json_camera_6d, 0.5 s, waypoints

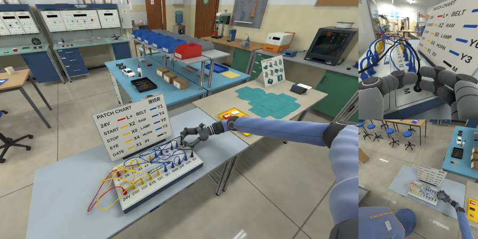R 15 131 912, -95 32 -2, -22 -60 77, 3, tips 0 -13 159, 15 11 160, -15 14 161. Base. Head -13 38. Camera 751, 0 -78 -62
{"arm": {"position": [0.015, 0.131, 0.912], "rotation": [-0.235, -0.732, -0.639, -0.222, -0.600, 0.769], "gripper": 0.003, "thumb": [0.000, -0.013, 0.159], "index": [0.015, 0.011, 0.160], "middle": [-0.015, 0.014, 0.161]}, "base": [0.000, 0.000, 0.000], "head": [-0.226, 0.665]}

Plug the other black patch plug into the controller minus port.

{"arm": {"position": [0.015, 0.131, 0.912], "rotation": [-0.236, -0.733, -0.638, -0.222, -0.598, 0.770], "gripper": 0.000, "thumb": [0.000, -0.001, 0.151], "index": [0.015, 0.003, 0.155], "middle": [-0.015, 0.001, 0.154]}, "base": [0.000, 0.000, 0.000], "head": [-0.225, 0.665]}
